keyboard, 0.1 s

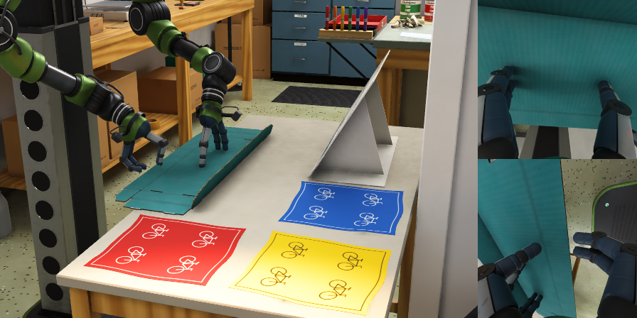R -239 608 1647, 36 92 -16, -84 40 36, 43, tips 0 -31 130, 12 29 130, -12 29 130. L -82 605 1750, 0 100 1, -33 1 -94, 126, tips 0 75 146, 12 -74 147, -12 -74 147. Base. Camera 621, 0 34 94, 100 1 0

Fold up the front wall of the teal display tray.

R> d6 f2 s3 k1 l2 L> x9
